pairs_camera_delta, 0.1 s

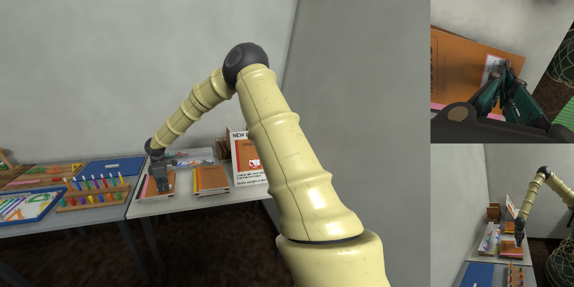R -259 222 767, 1 90 43, 22 42 -88, 3. Base. Head -29 28. Camera 607, 0 -88 -47

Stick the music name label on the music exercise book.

position x=+0 y=+4 z=+2 rotation rx=+0.0 ry=+0.1 rz=-0.2 grip=+12 | base forward=+0 left=+0 turn_left=+0.0
